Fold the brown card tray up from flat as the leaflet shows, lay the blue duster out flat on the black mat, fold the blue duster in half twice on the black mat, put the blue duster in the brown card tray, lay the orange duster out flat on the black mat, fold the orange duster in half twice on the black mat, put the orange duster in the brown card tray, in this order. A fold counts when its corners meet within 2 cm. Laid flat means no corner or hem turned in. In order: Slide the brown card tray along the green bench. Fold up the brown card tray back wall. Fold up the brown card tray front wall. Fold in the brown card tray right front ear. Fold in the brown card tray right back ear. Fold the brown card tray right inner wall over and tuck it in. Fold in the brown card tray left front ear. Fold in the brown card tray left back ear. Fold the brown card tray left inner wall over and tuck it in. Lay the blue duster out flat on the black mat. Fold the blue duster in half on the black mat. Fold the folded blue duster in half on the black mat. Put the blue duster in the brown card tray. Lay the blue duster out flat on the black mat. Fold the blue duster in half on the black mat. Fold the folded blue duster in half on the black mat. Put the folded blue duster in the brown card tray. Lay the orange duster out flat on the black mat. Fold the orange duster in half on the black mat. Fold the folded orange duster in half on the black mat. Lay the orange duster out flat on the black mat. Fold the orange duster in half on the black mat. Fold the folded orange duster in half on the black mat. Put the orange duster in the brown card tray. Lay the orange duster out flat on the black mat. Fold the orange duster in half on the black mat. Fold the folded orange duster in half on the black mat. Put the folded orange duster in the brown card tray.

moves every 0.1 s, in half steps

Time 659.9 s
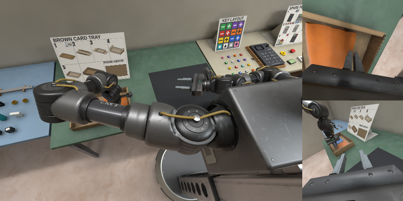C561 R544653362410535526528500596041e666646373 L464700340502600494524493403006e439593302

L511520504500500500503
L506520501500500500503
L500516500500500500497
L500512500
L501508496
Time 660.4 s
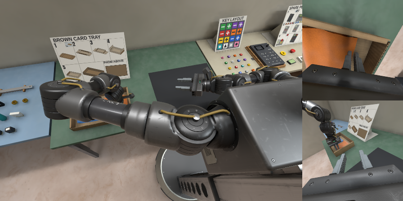C561 R544653362410534526528500596041e666646373 L466704340501600493524493403009e440595305

L501508494
L502506490
L502506488
L502506486
L501506484
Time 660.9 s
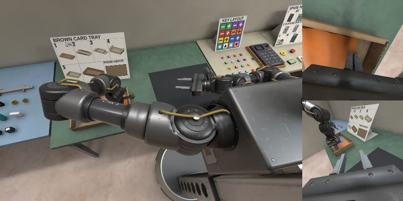C561 R544653362410534526528500596041e666646373 L466704339501600494524494403003e440596304

L503506482
L503506482
L503506484
L500504488
L499498492
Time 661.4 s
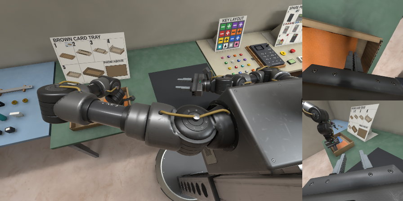C561 R544653362410534526528500596041e666646373 L467704337501600494524494403003e439596302

L499490496498500500512
L491480503504500501500
L485470507512500502526
L478476508515500505500
L476488508515500505500
